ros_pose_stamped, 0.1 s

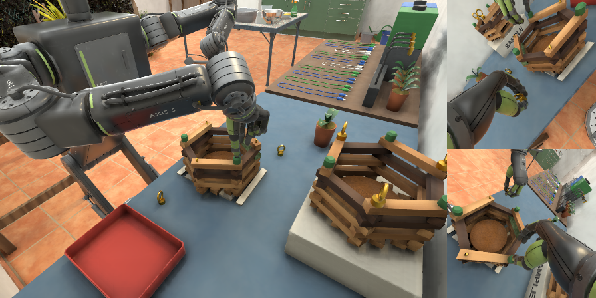R 538 3 148, 1 -2 -100, -19 98 -2, 35, tips 15 21 125, 23 71 125, 7 71 126, -10 40 66, -22 39 60. L 373 202 84, -2 -1 -100, -94 33 1, 8, tips 15 -35 124, 23 -55 125, 5 -61 125, -10 -43 56, -22 -42 51. Base. Camera 758 -377 482, -46 64 -62, 83 56 -3
right_pose: {position: {x: 0.5385, y: 0.0028, z: 0.1476}, orientation: {x: -0.096, y: 0.995, z: -0.009, w: 0.004}}
right_gripper: {position: 0.0346}
right_thumb: {thumb_x: 0.0150, thumb_y: 0.0214, thumb_z: 0.1245}
right_index: {index_x: 0.0234, index_y: 0.0711, index_z: 0.1252}
right_middle: {middle_x: 0.0066, middle_y: 0.0710, middle_z: 0.1257}
right_ring: {ring_x: -0.0097, ring_y: 0.0400, ring_z: 0.0660}
right_little: {little_x: -0.0216, little_y: 0.0393, little_z: 0.0599}
left_pose: {position: {x: 0.3726, y: 0.2022, z: 0.0842}, orientation: {x: 0.579, y: -0.815, z: -0.001, w: 0.009}}
left_gripper: {position: 0.0080}
left_thumb: {thumb_x: 0.0146, thumb_y: -0.0350, thumb_z: 0.1237}
left_index: {index_x: 0.0234, index_y: -0.0555, index_z: 0.1248}
left_middle: {middle_x: 0.0055, middle_y: -0.0606, middle_z: 0.1250}
left_ring: {ring_x: -0.0099, ring_y: -0.0433, ring_z: 0.0560}
left_little: {little_x: -0.0222, little_y: -0.0419, little_z: 0.0506}
base: {forward: 0.0000, left: 0.0000, turn_left: 0.000}

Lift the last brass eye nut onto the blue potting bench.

right_pose: {position: {x: 0.5382, y: 0.0018, z: 0.1393}, orientation: {x: -0.096, y: 0.995, z: -0.005, w: 0.000}}
right_gripper: {position: 0.0337}
right_thumb: {thumb_x: 0.0170, thumb_y: 0.0224, thumb_z: 0.1246}
right_index: {index_x: 0.0234, index_y: 0.0715, index_z: 0.1253}
right_middle: {middle_x: 0.0066, middle_y: 0.0709, middle_z: 0.1258}
right_ring: {ring_x: -0.0097, ring_y: 0.0400, ring_z: 0.0662}
right_little: {little_x: -0.0214, little_y: 0.0391, little_z: 0.0593}
left_pose: {position: {x: 0.3733, y: 0.2125, z: 0.0523}, orientation: {x: 0.466, y: -0.885, z: 0.003, w: 0.009}}
left_gripper: {position: 0.0000}
left_thumb: {thumb_x: 0.0148, thumb_y: -0.0430, thumb_z: 0.1211}
left_index: {index_x: 0.0227, index_y: -0.0529, index_z: 0.1232}
left_middle: {middle_x: 0.0062, middle_y: -0.0546, middle_z: 0.1229}
left_ring: {ring_x: -0.0099, ring_y: -0.0435, ring_z: 0.0561}
left_little: {little_x: -0.0220, little_y: -0.0419, little_z: 0.0505}
